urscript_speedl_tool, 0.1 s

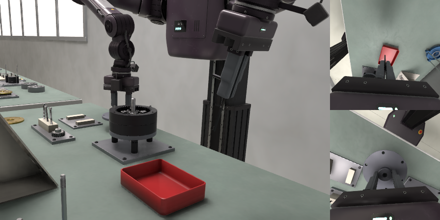R -142 231 976, 0 100 0, 95 0 -32, 38. L 107 70 483, -19 97 17, -66 0 -75, 5. Base. Camera 293, 1 22 98, 100 -4 0

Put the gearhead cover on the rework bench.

speedl(in_tool([-0.001, 0.003, 0.086, 0.00, 0.00, 0.00]), a=5) # right
rq_move(189) # right
speedl(in_tool([0.000, 0.000, 0.000, 0.00, 0.00, 0.00]), a=5) # left
rq_move(255) # left
set_base([0.000, 0.000, 0.00])
